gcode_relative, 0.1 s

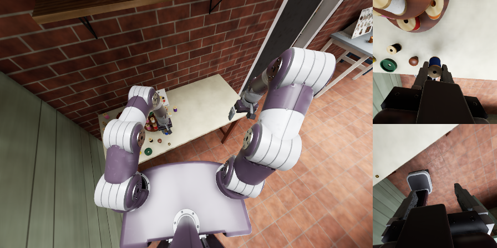R 385 -340 1132, 0 0 -100, 0 -100 0, 94. L 460 96 896, 0 0 -100, 24 -97 0, 32. Base. Camera 10 -8 1739, 51 -5 -86, -10 -100 0

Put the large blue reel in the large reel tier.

T2 G91 G1 X0.5 Y2.7 Z0.5 A0.0 B0.1 C-0.3 S22.3
